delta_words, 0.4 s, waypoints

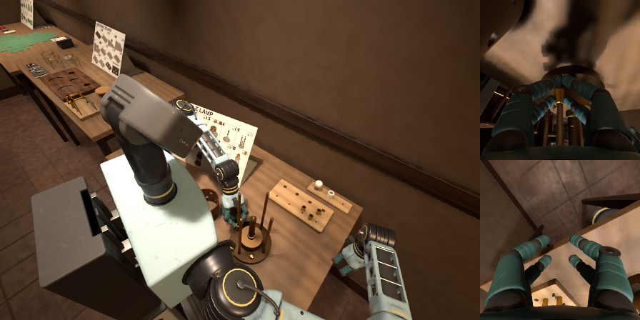R 380 784 256, 0 100 0, -94 0 -33, 28, tips 18 -22 131, 19 22 131, -19 22 131, -19 -22 131. L 3 796 427, 16 90 -40, 92 1 38, 0, tips 19 9 129, 19 -4 128, -19 -13 130, -19 13 131. Base. Camera 857, 2 72 69, 100 -2 0

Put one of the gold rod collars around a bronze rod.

R near 1 ccw 1 close 1i500500500m500499499r500501499 L down 20 tipaway 1t500497499i500504498m500510496r500487495 B501500500
